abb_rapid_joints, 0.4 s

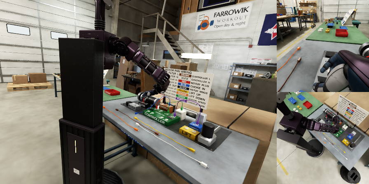R joints 28 52 -48 73 116 -73 -49, 376 -222 127, -53 36 -77, 56 83 0, 15, tips 13 20 104, 13 59 105, 5 36 62, -9 34 55, -18 32 50. Torso joints 883. Base. Camera -684 -568 463, 91 34 -24, 37 -93 8
MoveAbsJ [27.8,52.4,-47.5,72.7,116.1,-73.2,-49.3], vmax, fine, tool0;
g_MoveTo 14.9;
Set_thumb [12.6,20.2,104.5];
Set_index [13.0,59.0,105.1];
Set_middle [5.1,36.3,62.0];
Set_ring [-8.5,34.3,54.8];
Set_little [-17.9,32.4,49.9];
Set_torso [883.2];
Set_base [0.0,0.0,0.0];

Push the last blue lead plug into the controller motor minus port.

MoveAbsJ [21.1,46.5,-50.1,67.9,113.4,-67.8,-57.8], vmax, fine, tool0;
g_MoveTo 15.1;
Set_thumb [13.0,20.0,104.2];
Set_index [12.9,58.7,105.1];
Set_middle [5.1,36.4,62.2];
Set_ring [-8.6,34.2,54.4];
Set_little [-17.3,32.5,49.3];
